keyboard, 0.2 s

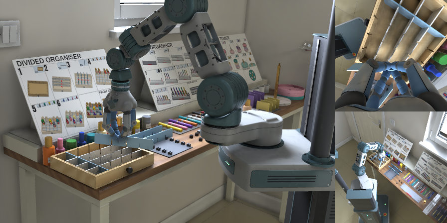R -135 500 1369, 0 100 0, -57 0 82, 5, tips 0 -12 157, 13 0 157, 0 12 157, -12 0 157. Base. Camera 589, 1 29 96, 100 -5 0

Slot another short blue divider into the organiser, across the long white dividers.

> a2 f1 w2 e5 x5
